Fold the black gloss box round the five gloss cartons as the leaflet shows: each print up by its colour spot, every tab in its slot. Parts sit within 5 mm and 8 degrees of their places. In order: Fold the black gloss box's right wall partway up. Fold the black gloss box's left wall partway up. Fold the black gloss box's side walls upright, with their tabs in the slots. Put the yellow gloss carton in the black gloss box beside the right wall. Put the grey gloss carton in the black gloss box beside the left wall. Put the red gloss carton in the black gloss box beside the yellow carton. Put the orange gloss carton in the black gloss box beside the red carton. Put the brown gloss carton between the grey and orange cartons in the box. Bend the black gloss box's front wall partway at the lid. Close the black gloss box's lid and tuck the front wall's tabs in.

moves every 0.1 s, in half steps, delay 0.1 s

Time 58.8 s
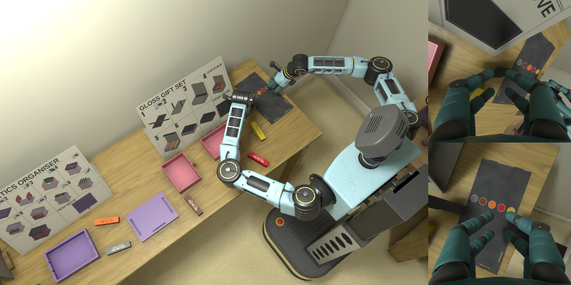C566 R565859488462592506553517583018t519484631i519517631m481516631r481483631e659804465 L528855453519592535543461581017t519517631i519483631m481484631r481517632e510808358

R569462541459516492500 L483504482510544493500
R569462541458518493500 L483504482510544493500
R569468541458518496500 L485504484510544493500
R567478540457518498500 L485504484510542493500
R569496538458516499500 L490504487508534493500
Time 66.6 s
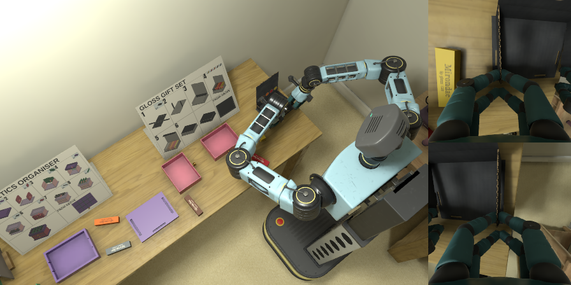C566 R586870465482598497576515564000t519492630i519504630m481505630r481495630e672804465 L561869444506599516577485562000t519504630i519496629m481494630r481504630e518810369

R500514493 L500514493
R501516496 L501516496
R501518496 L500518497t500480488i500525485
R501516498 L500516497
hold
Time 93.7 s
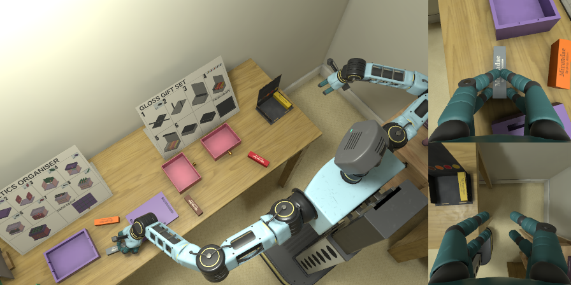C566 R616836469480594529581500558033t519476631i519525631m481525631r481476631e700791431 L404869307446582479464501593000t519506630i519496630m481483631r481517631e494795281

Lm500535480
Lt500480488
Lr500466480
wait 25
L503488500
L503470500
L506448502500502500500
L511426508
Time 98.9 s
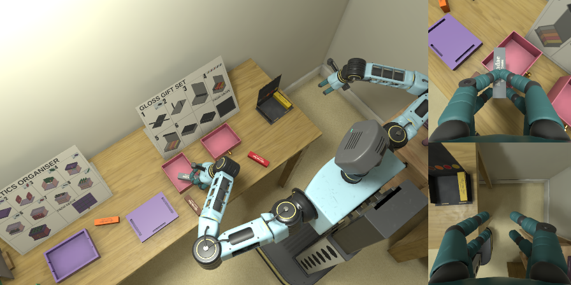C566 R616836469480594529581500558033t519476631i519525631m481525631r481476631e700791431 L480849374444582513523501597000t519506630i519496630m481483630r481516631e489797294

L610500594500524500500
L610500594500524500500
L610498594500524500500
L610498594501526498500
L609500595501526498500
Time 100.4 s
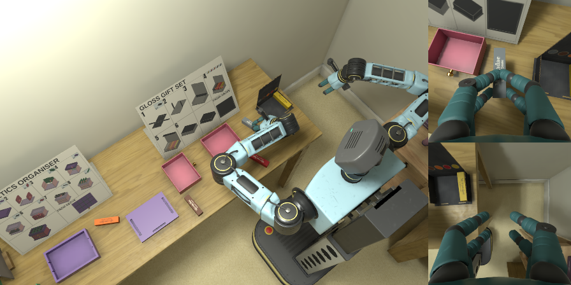C566 R617837469480594529581500558033t519476631i519525631m481525631r481476631e700791431 L545852432456582538567502574000t519506630i519496630m481483630r481516631e507804365

L605524587502524497500
L592524578502522497500
L572520561502518497500
L547514540503514500500
L525506521503508500500
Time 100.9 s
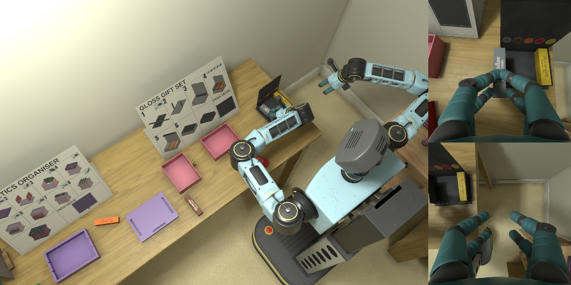C566 R617837469480594529581500558033t519476631i519525631m481525631r481476631e700791431 L562856446462582543577501564000t519506630i519496630m481483630r481516631e522805376

L508502509
hold
hold
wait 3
L498498496
hold
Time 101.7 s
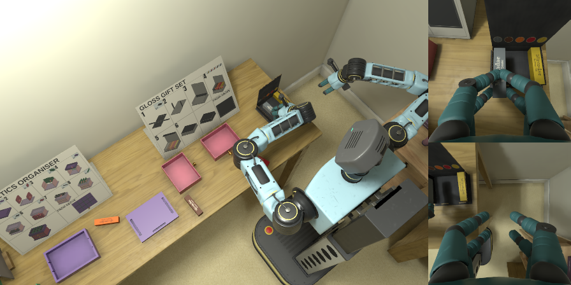C566 R617837469480594529581500558033t519476631i519525631m481525631r481476631e700791431 L563857448463582545578500563000t519506630i519496630m481483630r481516631e523805376

L498498496
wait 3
L498506499
L496512499
L497522500
L497528500
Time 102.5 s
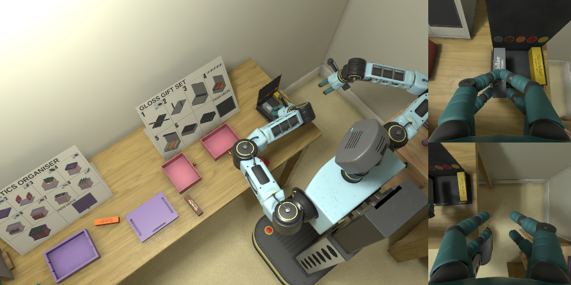C566 R617837469480594529581500558033t519476631i519525631m481525631r481476631e700791431 L563858448463582545578500563000t519506630i519496630m481483630r481516631e522806376

L498532499
L498534496
L496532495
L495530494
L495526494
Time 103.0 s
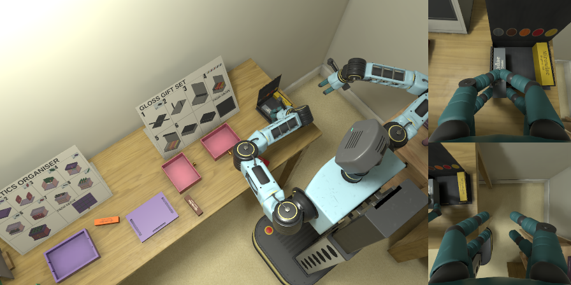C566 R617837469480594529581500558033t519476631i519525631m481525631r481476631e700791431 L562864448463582545578501563000t519506630i519496630m481483630r481516631e523809375

L496520495
L500512497
hold
hold
hold
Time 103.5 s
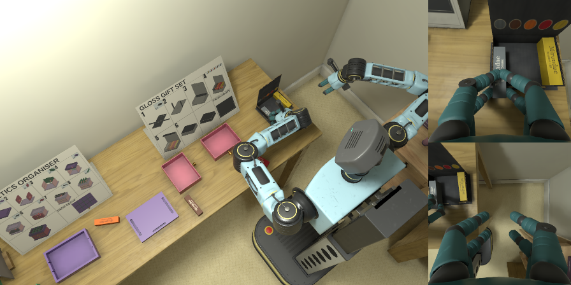C566 R617837469480594529581500558033t519476631i519525631m481525631r481476631e700791431 L562868448463582545578500563000t519506630i519496630m481483630r481516631e523810375

hold
Lt499481489i500530478m500533481r500467481
Lt500492494i500517488m500523489r500478489
Lt500509500i500494499m500504498r500496498
Lt500518501i500480501m500493500r500507500
Lt500516502i500480502m500492500r500508500
Lm500492501r500508501
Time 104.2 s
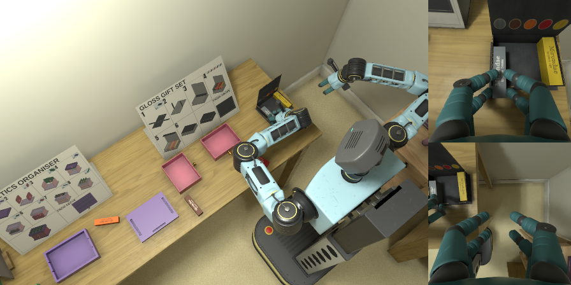C566 R617837469480594529581500558033t519476631i519525631m481525631r481476631e700791431 L562868448463582545578500563022t519521630i519482631m481478630r481521631e523810375

Lm500496501r500504501
Li500497500m500499500r500501500
hold
Lm500501500
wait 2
L508498486
L516498475
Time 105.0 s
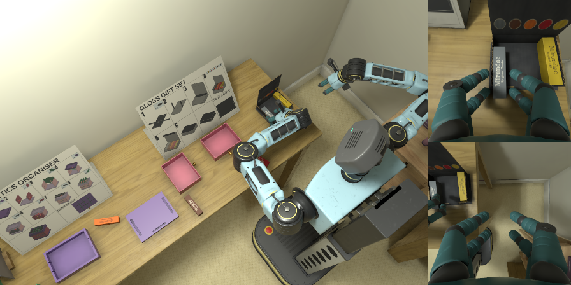C566 R617837469480594529581500558033t519476631i519525631m481525631r481476631e700791431 L562868448463582545578500563032t519524631i519476631m481475631r481525631e523810375

L521494468
L523492469
L526494485
L530496500
L531500515
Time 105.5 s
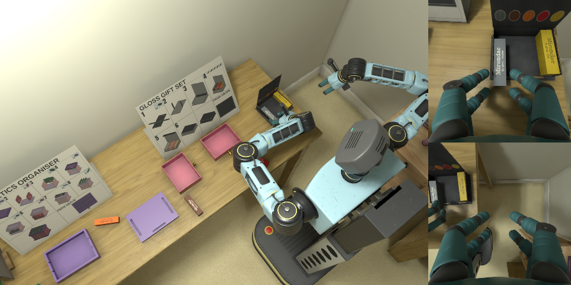C566 R617837469480594529581500558033t519476631i519525631m481525631r481476631e700791431 L566867443463581545578500563032t519524631i519475631m481475631r481525631e524810376

L525502523
L509504524
L495504524
L483502522
L480500520
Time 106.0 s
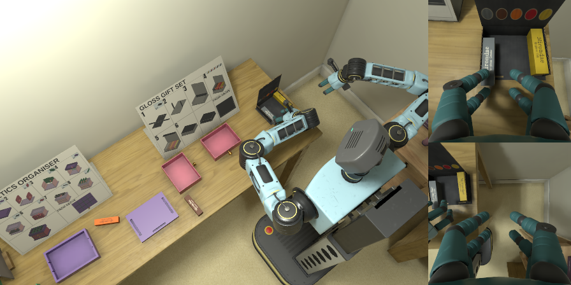C566 R617837469480594529581500558033t519476631i519525631m481525631r481476631e700791431 L569868448463582544578501563032t519524631i519475631m481475631r481525631e529810378

L481498519
L484498515
L487498510
L491498506
hold
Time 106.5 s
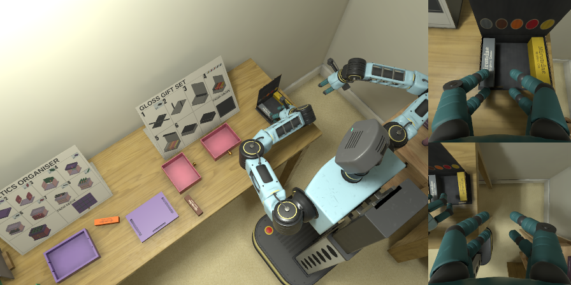C566 R617837469480594529581500558033t519476631i519525631m481525631r481476631e700791431 L566868452463582544578501563032t519524631i519475631m481475631r481525631e528810378

L498498499
L506496489
L514494481
L514492481
L508494486500498500500
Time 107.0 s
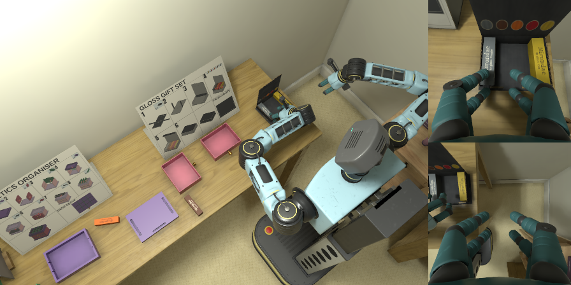C566 R617837469480594529581500558033t519476631i519525631m481525631r481476631e700791431 L567867451463582545578500563032t519524631i519475631m481475631r481525631e528810378

hold
hold
hold
R470504490502498501500t500494500i500505500m500505500r500494500 L500478493
R439510482503494502500 L495458486
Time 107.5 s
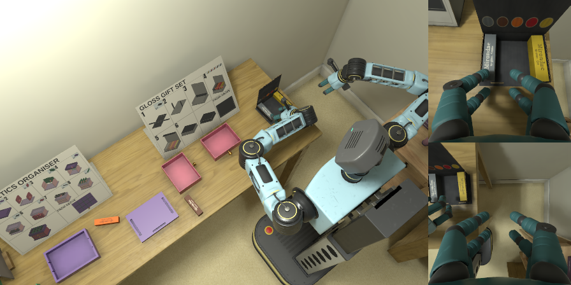C566 R616837469480594529581500558033t519476631i519525631m481525631r481476631e700791432 L567867450463582544577501564032t519524631i519475631m481475631r481525631e528809378

R408516467506490505500 L475444467497502498500
R391520449508488506500r500498500 L450444443495502496500e429484468
R389524425507486508500e420490558 L424448424494502495500
R390524406508486509500 L408456409492502494500
R398526392508486509500 L395460403490502493500
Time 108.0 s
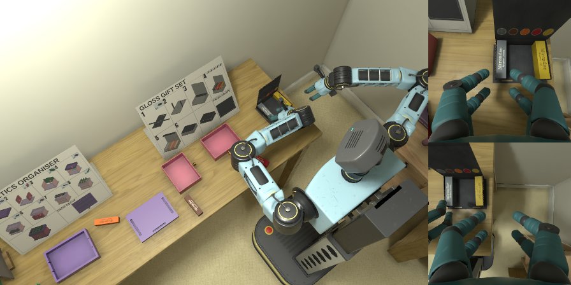C566 R598841461475592531577500563043t519470631i519529631m481529631r481470631e686789443 L560857441465583543578500562032t519524631i519475631m481475631r481525631e514806371

R404528384508486509500 L393462399490500493500
R405528383508484509500 L392464397489500494500
R404528384507484510500e372504542 L390464396489500494500
R405526383506484509500 L389464395488502493500
R407526381506486509500 L389464395488502493500
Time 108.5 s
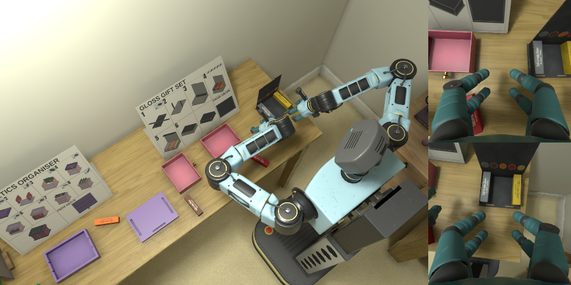C566 R578846439467588533571500571043t519470631i519529631m481529631r481470631e662790453 L539850421470587539579500561032t519524631i519475631m481475631r481525631e494802349

R409524381506486509500 L390464396488502493500
R410524379506486509500 L390464396489502494500
R417524376506486509500 L391462395489502494500
R427524374507486510500 L391462395489502494500
R440522369506486509500 L393462396488500493500
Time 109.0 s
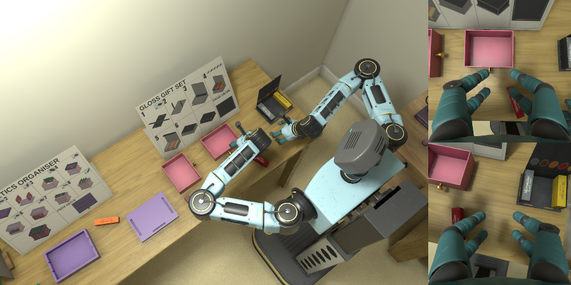C566 R560851416460585534564500577043t519470631i519529631m481529631r481470631e631794452 L517843401475591533580500560032t519524631i519475631m481475631r481525631e485797318

R453520368506486509500 L398464399490500493500
R469516387504490508500 L416470415492500494500
R481512414502492507500 L438476436494500495500
R491506448 L463486463
R498502476
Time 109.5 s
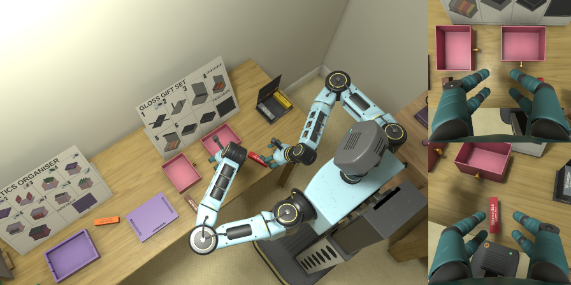C566 R551855394453582534558500581043t519470631i519529631m481529631r481470631e611799443 L499837384479594529581500559032t519524631i519475631m481475631r481525631e488793296

hold
hold
hold
hold
hold
L504498501
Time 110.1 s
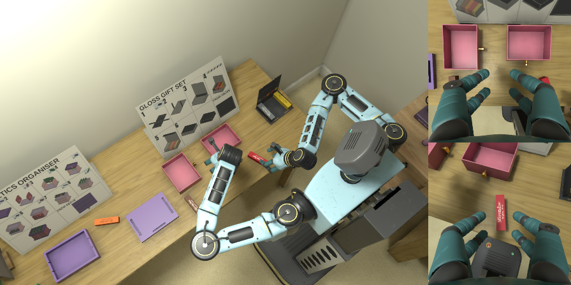C566 R551855392452581533558500582043t519470631i519529631m481529631r481470631e610799442 L497836383480594528581500559032t519524631i519475631m481475631r481525631e488793295

hold
hold
L506498499
hold
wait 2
R498520506500498500500
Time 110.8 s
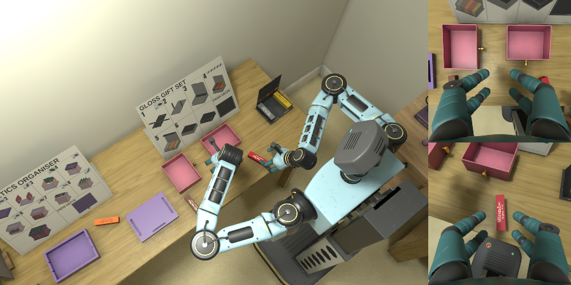C566 R551855392452581533558500582043t519470631i519529631m481529631r481470631e610799442 L498836383480594528580500559032t519524631i519475631m481475631r481525631e488793295

R494542511500496500500
R489564514
R488570516501496498500
R492560511
R495544506
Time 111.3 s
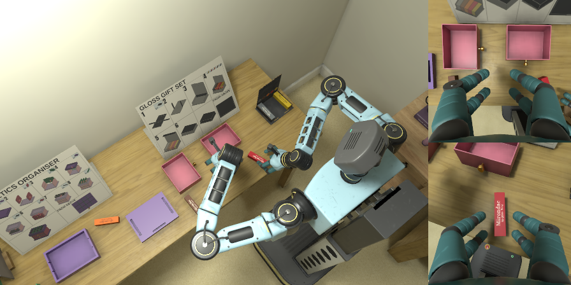C566 R548866395452582533556500583043t519470631i519529631m481530631r481470631e611803442 L498836383480594528581500559032t519524631i519475631m481475631r481525631e488793295

hold
hold
hold
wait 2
R503500500t500506500i500495500m500495500r500505500
hold
